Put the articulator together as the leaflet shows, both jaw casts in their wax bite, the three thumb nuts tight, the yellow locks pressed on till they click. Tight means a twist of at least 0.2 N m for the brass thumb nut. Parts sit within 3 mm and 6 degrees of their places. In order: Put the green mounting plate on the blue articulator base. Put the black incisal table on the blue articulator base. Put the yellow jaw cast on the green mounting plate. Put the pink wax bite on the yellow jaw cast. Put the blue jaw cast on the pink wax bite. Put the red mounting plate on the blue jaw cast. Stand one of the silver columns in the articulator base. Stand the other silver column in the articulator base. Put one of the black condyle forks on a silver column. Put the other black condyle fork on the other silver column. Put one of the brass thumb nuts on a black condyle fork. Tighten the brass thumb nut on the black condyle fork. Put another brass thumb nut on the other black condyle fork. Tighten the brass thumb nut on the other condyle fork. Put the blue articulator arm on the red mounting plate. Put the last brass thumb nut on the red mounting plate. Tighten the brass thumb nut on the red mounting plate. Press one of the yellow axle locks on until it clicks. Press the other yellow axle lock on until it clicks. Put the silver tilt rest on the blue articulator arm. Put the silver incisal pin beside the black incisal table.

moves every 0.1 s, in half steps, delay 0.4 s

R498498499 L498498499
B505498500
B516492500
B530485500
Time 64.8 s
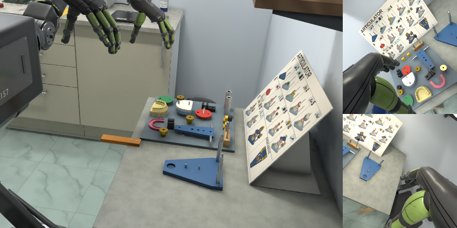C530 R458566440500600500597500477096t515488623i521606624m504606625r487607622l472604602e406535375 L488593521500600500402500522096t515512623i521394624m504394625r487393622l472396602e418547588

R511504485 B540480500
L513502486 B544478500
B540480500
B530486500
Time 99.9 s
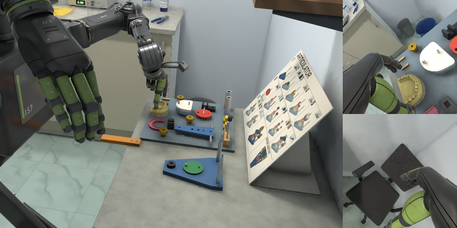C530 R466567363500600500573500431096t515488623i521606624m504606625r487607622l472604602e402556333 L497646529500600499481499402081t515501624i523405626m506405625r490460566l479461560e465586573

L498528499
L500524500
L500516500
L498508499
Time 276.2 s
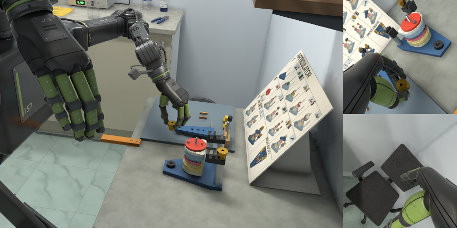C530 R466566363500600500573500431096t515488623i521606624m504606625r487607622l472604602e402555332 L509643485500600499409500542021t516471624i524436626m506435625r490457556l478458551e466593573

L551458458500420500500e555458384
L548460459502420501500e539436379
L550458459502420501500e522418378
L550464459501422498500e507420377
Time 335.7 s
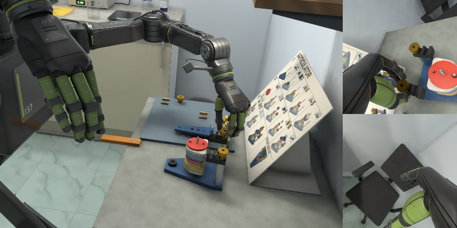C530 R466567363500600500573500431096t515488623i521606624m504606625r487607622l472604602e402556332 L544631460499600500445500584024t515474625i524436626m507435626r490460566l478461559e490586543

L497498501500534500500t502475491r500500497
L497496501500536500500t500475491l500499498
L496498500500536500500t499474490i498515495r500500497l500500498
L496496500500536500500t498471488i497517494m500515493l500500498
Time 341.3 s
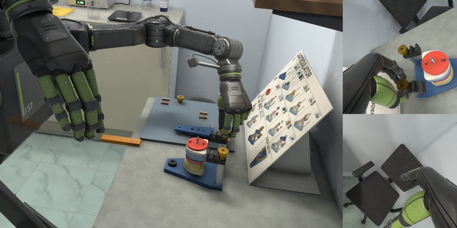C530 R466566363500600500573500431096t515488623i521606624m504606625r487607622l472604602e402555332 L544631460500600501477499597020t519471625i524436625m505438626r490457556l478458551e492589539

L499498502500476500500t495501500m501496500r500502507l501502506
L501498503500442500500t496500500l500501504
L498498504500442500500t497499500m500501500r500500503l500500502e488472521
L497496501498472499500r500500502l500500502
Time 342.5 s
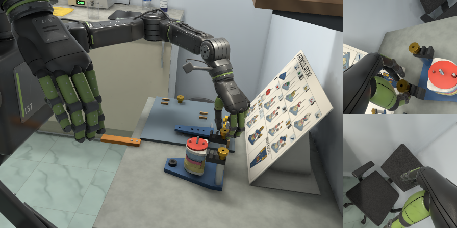C530 R466567363500600500573500431096t515488623i521606624m504606625r487607622l472604602e402556332 L544631460499600500446499584030t516476624i524431625m506431625r490459565l479461559e490585543

Lt503469489i498515495m500511495r500500497l500500497
L498498504500508500500t504460483i497519493m499515493
L499498502500522500500r500500497l501500497
L500498500500532500500t503466486i497518493m499514494r500500497
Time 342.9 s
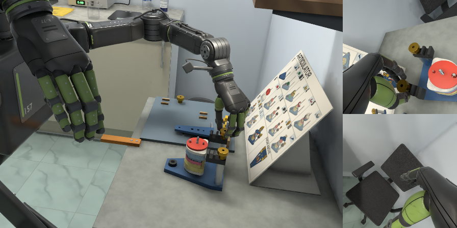C530 R466567363500600500573500431096t515488623i521606624m504606625r487607622l472604602e402556332 L544631460499600500446500584024t515475625i524436626m506436626r490460566l479461559e490585543

L500498500500536500500t503465485i497519493l501499498
L498498499500536500500t502464484i497520492r500500497l500500498
L496498500500536500500t499465484l500500498
L496496500500538500500t498466485m501511495r500499497l500500498
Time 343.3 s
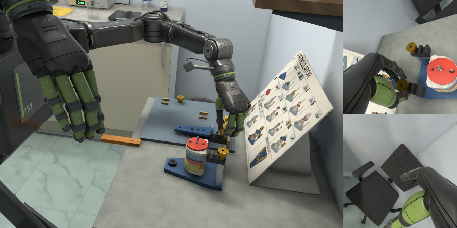C530 R466567363500600500573500431096t515488623i521606624m504606625r487607622l472604602e402556332 L544631460499600501455499589019t516471624i523437626m505437625r490460562l479461556e490586542

L496496498500538500500
L495496497498528499500t495468486i497519493l500499498
L494496499498514499500t492468486r500499499
hold
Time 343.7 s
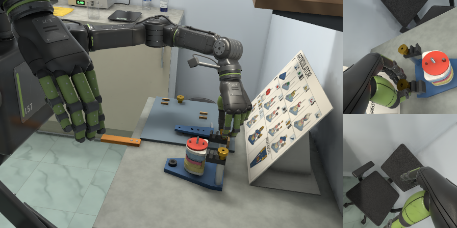C530 R466567363500600500573500431096t515488623i521606624m504606625r487607622l472604602e402556332 L544632460500600501481499598018t520470624i524437626m505438624r490460559l479460553e492589539

Lt490469487i497518493m500509496r500499499l500499499
hold
L494496499502490501500t488470488r499499499e498488504
L496498500502466501500r499498499
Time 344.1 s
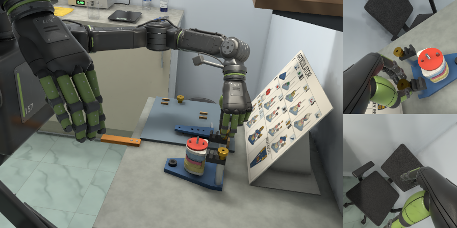C530 R466567363500600500573500431096t515488623i521606624m504606625r487607622l472604602e402556332 L545632460500600500496500600017t523470624i524437626m505439624r490459557l478459551e493591536

L496496498500464500500t495485495i499509497m501505498r500499500
L497496501500480500500t503499500i500499500m500501500r501501501
L498498499t504502500i500497501m500499500
Lt503503499i499496500m500497499r500501500
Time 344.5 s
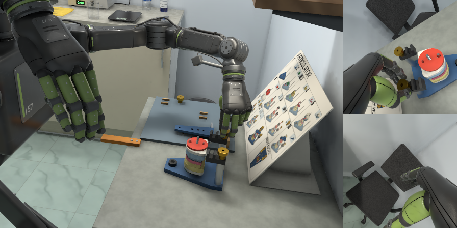C530 R466567363500600500573500431096t515488623i521606624m504606625r487607622l472604602e402556332 L544632460499600501489499599018t521471624i524437625m505439624r490458556l478458551e493590536

L497498501500500500500t500504500i499494500m500494500r500501502l500501501
Lt496503499m501494500r500501504l500501503
L498498504501480498500t494501500i500498500m501497501l501502506
L499498502501448498500r500500506
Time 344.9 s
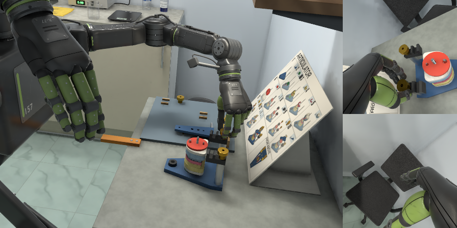C530 R466567363500600500573500431096t515488623i521606624m504606625r487607622l472604602e402556332 L544631460499600501475499597023t521474625i524435626m505437625r491458557l478458550e492588539

L499496502498442499500l500500502
L497496501498468499500t499499500r499500504l500500502
Ll501501503
Lt499500500l501501503
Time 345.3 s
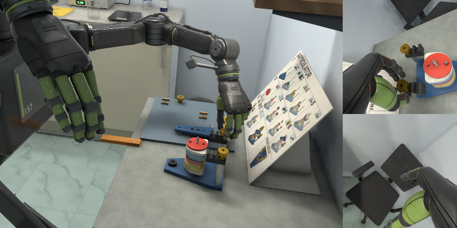C530 R466567363500600500573500431096t515488623i521606624m504606625r487607622l472604602e402556332 L544631460500600501464498593031t517476624i524430626m506431625r491459561l478460555e491587540

Lr500500501
Lt499490500i500506500m501505500
L498498504
Lt500501500i500507500m500505500
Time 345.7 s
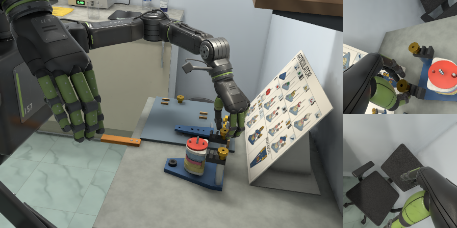C530 R466567363500600500573500431096t515488623i521606624m504606625r487607622l472604602e402556332 L544631460500600501445499584030t516476624i524430626m506431625r490460565l479461559e490585543

L499500502t500495499i500504499m500503499
Lt502481494i498510497m499509496r500500498l500499498
Lt503467487i498515494m499514493r500500497l500500497
L499498502500506500500t503472490i498512496m499511496r500500497l501500497e502498496
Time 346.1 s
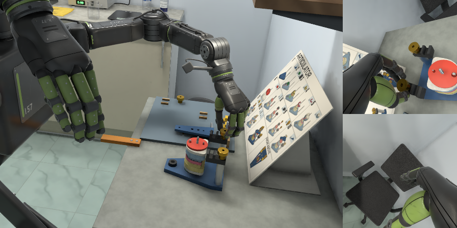C530 R466567363500600500573500431096t515488623i521606624m504606625r487607622l472604602e402556332 L544631460500600501446499584023t515472625i524435626m507434626r490460566l479461559e490585543

L499498502500522500500m500511496r500500497l501499497e503502495
L498498499500532500500t503473490i497513495r500500497l501499498
L498498499500536500500i498514495m500511495r500500497l500500498
L496498500500536500500t500470489i498515495m499512495r500500497l500500498
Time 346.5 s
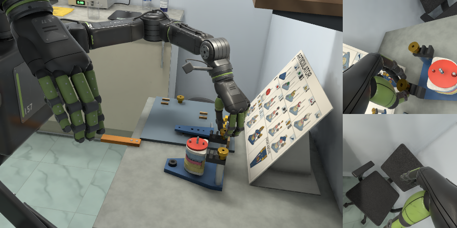C530 R466567363500600500573500431096t515488623i521606624m504606625r487607622l472604602e402556332 L544632460500600501446499584020t515471624i524437625m506436625r490460564l479461557e490585543

L496498500500536500500t499467486i498517494m499513494l500500498
L494498499500536500500t498465484i497519493m500514494r500499497l500499498
L495496497500536500500
L495496497499530502500t496466485r500499498l500499499
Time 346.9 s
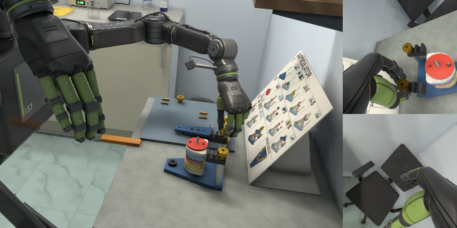C530 R466567363500600500573500431096t515488623i521606624m504606625r487607622l472604602e402556332 L544632460500600501467499595019t519471624i524436625m506437625r490460560l479460554e491587541

L495496497499518502500
Lt492466485r500499499l500499499
hold
Lt490467485m501511495r499499499
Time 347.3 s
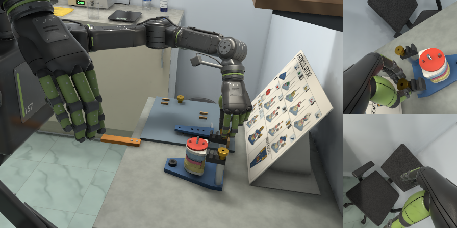C530 R466567363500600500573500431096t515488623i521606624m504606625r487607622l472604602e402556332 L545632460500600501492499600018t522470624i523435626m505439624r490459557l479459552e493589537

L494498499500490500500
L494498499501468498500t489468485i499519493e492486523
L494498499501462498500t496482494i499511497m500506497
L494498499500478500500t501498500i499501500m499502500
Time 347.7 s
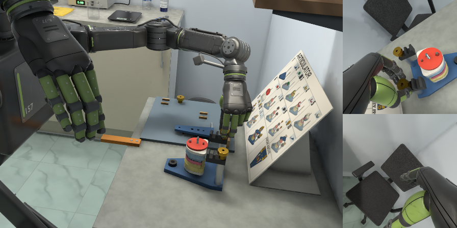C530 R466567363500600500573500431096t515488623i521606624m504606625r487607622l472604602e402556332 L545632460500600501497499600018t523470624i523436626m505439624r490458556l478458551e493590535

L496498498t503502500i499497500m499500500
Lt503503500i499496500m500498500
L496498500500498500500t501504500i499494500m501495500r500500502l500501501
Lt497503500i500497500m501494500r501501504l500502504
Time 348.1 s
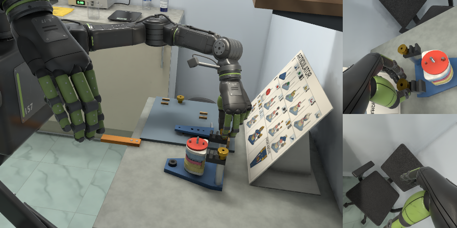C530 R466567363500600500573500431096t515488623i521606624m504606625r487607622l472604602e402556332 L544632460500600501477499597019t519471624i524436626m506437625r489458556l478458551e492588539

L499498502500482500500t495502500m501496500l501503504
L501498503500450500500t495500500i501501500r500501506l501501505
L500498504500440500500
L497496501499466497500t498500500r500501505l500500503
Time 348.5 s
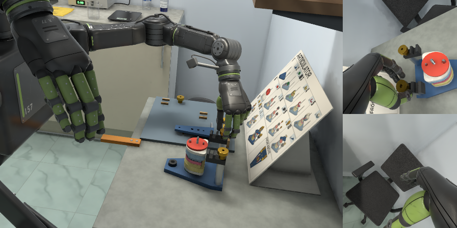C530 R466567363500600500573500431096t515488623i521606624m504606625r487607622l472604602e402556332 L544632460500600501476499597028t522475625i522430626m505433625r490458557l478459551e492588540

Lt499500500r500500502
Lr500500502l500500502
Lr500500501
L499498502t499494500i500506500m500509500
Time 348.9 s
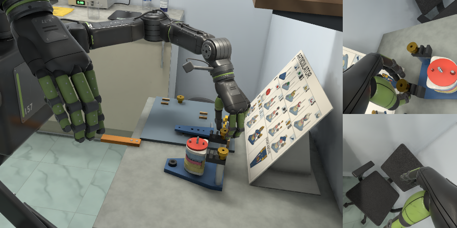C530 R466567363500600500573500431096t515488623i521606624m504606625r487607622l472604602e402556332 L544632460499600501447499585030t516476625i523431626m506431625r490459564l479461557e490585543

Lm500510500
L498498504t500497500i500506500m500505500
Lt500495499i500503499m500502499
Lt502481494i499509497m500509496r500500498l501500499
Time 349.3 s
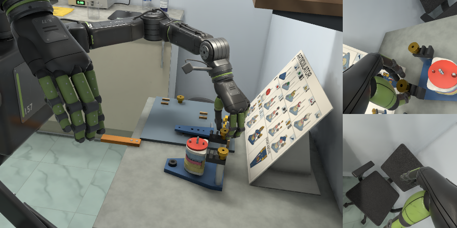C530 R466567363500600500573500431096t515488623i521606624m504606625r487607622l472604602e402556332 L544631460500600501446499584030t515476625i523431626m506431625r490460566l478461559e490584543

Lt503469488i498515495m499515493r500500497l501500497
L499498502500506500500t502473490i498513496m499513494r500500497
L499496502500520500500r500500497l501500497e503500495
L500496500500530500500t502475491r500500497
L498496499500534500500i498514495r500500497l500500498
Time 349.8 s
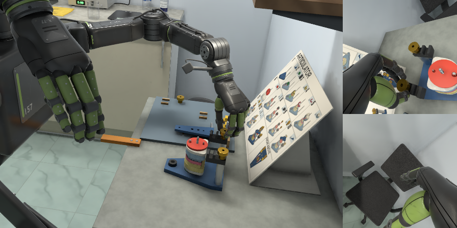C530 R466567363500600500573500431096t515488623i521606624m504606625r487607622l472604602e402556332 L544632460500600501446499584021t515472624i524436626m506436625r490460565l479461559e490584543

L497496501500536500500t500472489i497516494m500513494r500500497l500500498
L496496500500538500500t499468487i497518494m500515494l500500498
L494496499500538500500t498465485i497519493m500516493r500499497l500499498
L494496499500536500500m500515493
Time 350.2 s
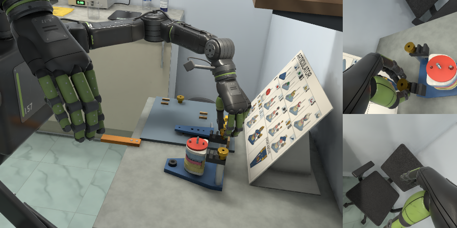C530 R466567363500600500573500431096t515488623i521606624m504606625r487607622l472604602e402556332 L544632460500600501460499592019t518471624i524436626m505438625r490460561l479461555e490585542

L494496499500530500500t495466485i498520492m500514493l500499499
L494496499499518502500t493468485m500513493r499499499l500499499
Lt491469487i498519493m501512494
L494496499500502500500
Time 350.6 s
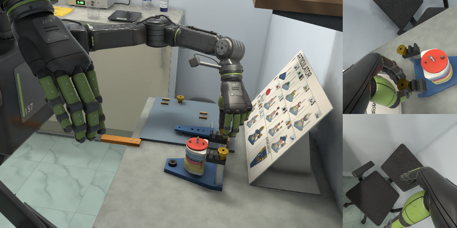C530 R466567363500600500573500431096t515488623i521606624m504606625r487607622l472604602e402556332 L545632460501600501487499599018t522470624i523435626m505439625r490459558l479460552e492588538

Lt490470486i498518493r500499499l500499499
L494496499500492500500t489470487i498517494m500511495
L494496499500472500500t488471487i498516494r500499499e494488517
L494496499500462500500t493482494i498510497m500507497
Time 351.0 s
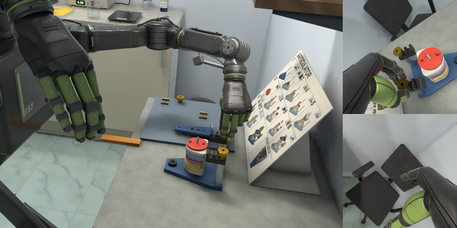C530 R466567363500600500573500431096t515488623i521606624m504606625r487607622l472604602e402556332 L545632460500600501497499600017t523470624i523436625m505440625r490458557l478459551e493590536

L496496500500476500500t501497499i499501499m501502499
L497498501500492500500t504501500i500498500m501500499r500501501
Lt503503500i500496500m500498499
L496498500t501505500i500494500m500494500r500501502l500501501
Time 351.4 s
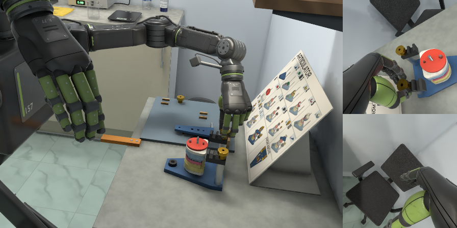C530 R466566363500600500573500431096t515488623i521606624m504606625r487607622l472604602e402556332 L544632460500600501483499599018t519471624i524437625m505438625r490457556l478458551e492588538

L496496500500498500500t497504500i500496500m500494500r500502503l501502505
L499496502500484500500t495502500r500501506l500501503
L501498503501454498500t495500500m501498500r500501504l501501505
L498500504501440498500t496499500i500501500m501500501l501501504e489470519
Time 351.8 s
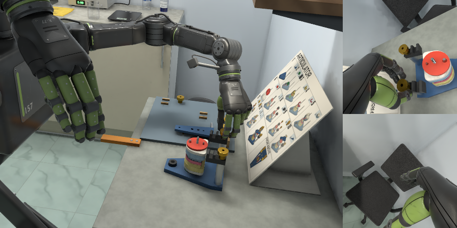C530 R466567363500600500573500431096t515488623i521606624m504606625r487607622l472604602e402556332 L544632460500600501476499597025t522474624i524433625m506436624r490458556l478458551e492587540

L497498501498462499500r500500502
Lr500500502l500501502
Lr500500502l500500502
Lr500500502
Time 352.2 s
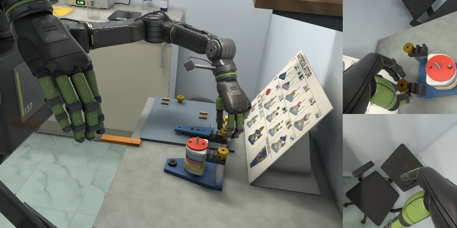C530 R466567363500600500573500431096t515488623i521606624m504606625r487607622l472604602e402556332 L544632460500600501455499589032t517477624i524430625m506430625r490460562l478460556e491586542

Lt500503500i500497500m500497500
Lr500500501
L496498503502500501500t500502500
hold
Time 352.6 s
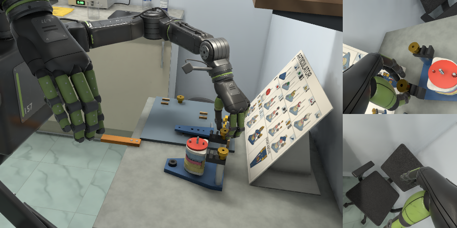C530 R466567363500600500573500431096t515488623i521606624m504606625r487607622l472604602e402556332 L544631460500600500446500584030t515476624i524431625m507431626r490460564l479461559e490583543

hold
hold
L499494502
L497486501
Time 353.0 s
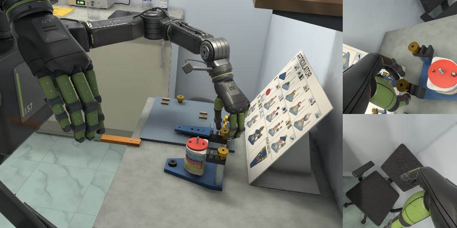C530 R466567363500600500573500431096t515488623i521606624m504606625r487607622l472604602e402556332 L544632460500600501446499584036t515479624i524428625m507428626r490460566l479461560e490583543

L496474503498502499500
L494456513500508500500
L487454532500516500500t500508500i500492500m500492500
L475482561500532500500
L468510587499546502500
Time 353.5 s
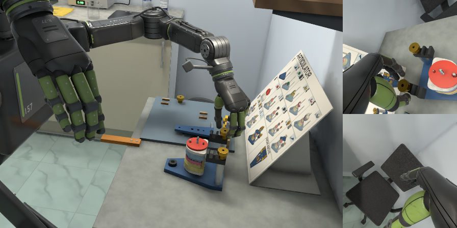C530 R466567363500600500573500431096t515488623i521606624m504606625r487607622l472604602e402556332 L544630460500600501446499584036t515479624i524428625m507428626r490460566l479461560e490583543

L466528595499550502500e466528557
L466536590499548502500
L467546584499546502500
L471558575499542502500
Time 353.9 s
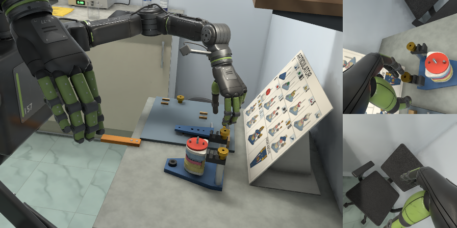C530 R466567363500600500573500431096t515488623i521606624m504606625r487607622l472604602e402556332 L540624469500600501462499593049t515485624i524421625m507421626r490460566l479461560e487582548

L478572560502534501500
L484576543502524501500
L490564522499514502500
L496544509
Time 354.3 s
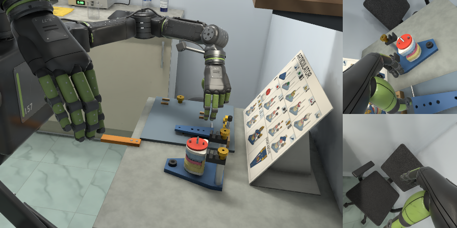C530 R466567363500600500573500431096t515488623i521606624m504606625r487607622l472604602e402556332 L534633489500600500497500600051t515486624i524420625m507420626r490460566l479461560e480589559

L496520503
L497504501
Le500492500
hold
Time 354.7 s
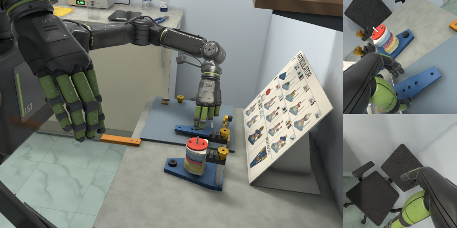C530 R466567363500600500573500431096t515488623i521606624m504606625r487607622l472604602e402556332 L531648497499600500513500599051t515486624i524420625m507420626r490460566l479461560e477596563

hold
L498510499
L498520499
L498520499
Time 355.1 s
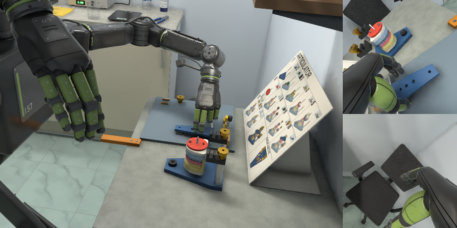C530 R466566363500600500573500431096t515488623i521606624m504606625r487607622l472604602e402556332 L531650497499600501513500599051t515486624i524420625m507420626r490460566l479461560e477597563

L497514501
L497506501
hold
hold
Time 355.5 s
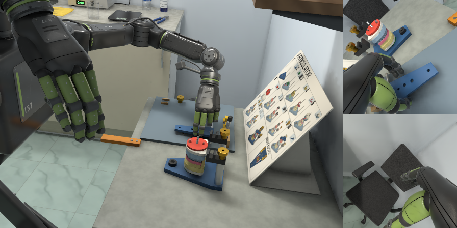C530 R466567363500600500573500431096t515488623i521606624m504606625r487607622l472604602e402556332 L531653497499600501513500599051t515486624i524420625m507420626r490460566l479461560e477597562

L500498500t500488500i500512500m500512500
Lt500491499i499504500m500505499l500500499
Lt500496500i500503500m500501499l500501500
Lt500492499i499504499m499505498
Lt501480496i499512498m499513497r500499498l501500498
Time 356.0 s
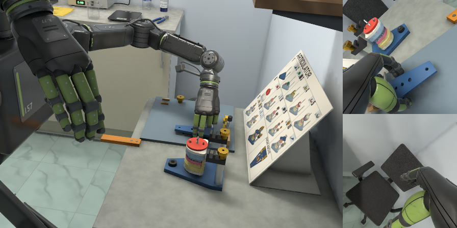C530 R466567363500600500573500431096t515488623i521606624m504606625r487607622l472604602e402556332 L531655497499600501513500599051t515486624i524420625m507420626r490460566l479461560e477598562

Lt503469490i498517496m499519494r500500497
Lt503466489i498517496r500500497l501499497
Li498517496m500518495r500500497l501500497
Lr500500497
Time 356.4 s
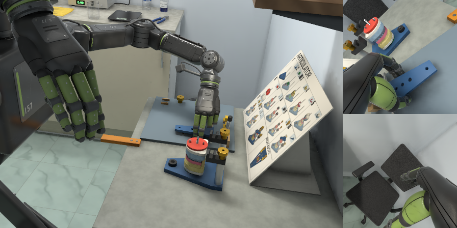C530 R466567363500600500573500431096t515488623i521606624m504606625r487607622l472604602e402556332 L531655497499600501513500599041t515481624i524426625m507424625r490460566l478461560e477598562

Lm499518494r500500497l500500498
Lr500500497l500500498
hold
L497496501t502467489r500499498l500499498
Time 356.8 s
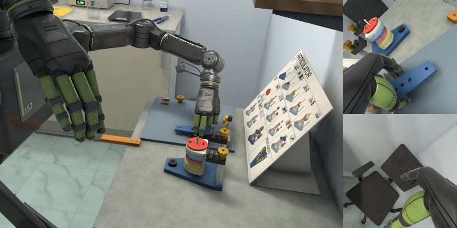C530 R466567363500600500573500431096t515488623i521606624m504606625r487607622l472604602e402556332 L531655497499600501513500599037t515479624i523428625m506426625r490460562l479461556e477598562

L497492501
L498486499
L498478499t502468490i499516496r499499499l500499499
L497476501
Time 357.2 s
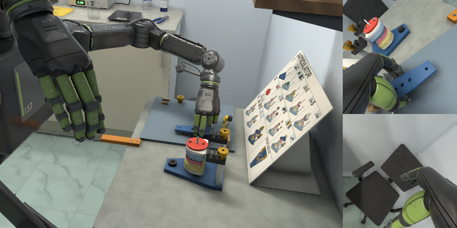C530 R466567363500600500573500431096t515488623i521606624m504606625r487607622l472604602e402556332 L531655497499600500513500599037t515480624i523428625m506427625r490460559l479461553e477598562

L497480501m500517495r500499499l500499499
L498486499
L498492499
Lt502470490i499515496m500516494r499498499
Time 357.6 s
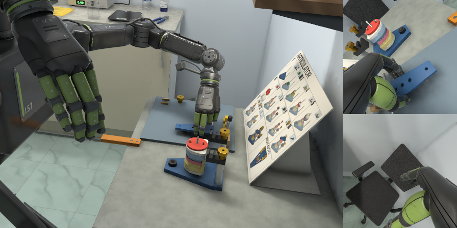C530 R466567363500600500573500431096t515488623i521606624m504606625r487607622l472604602e402556332 L531652497499600500513500599037t515480624i523428625m506427626r490459557l479459552e477597562

hold
Lt502471491
L498484499t502470491
L496462498t503469490
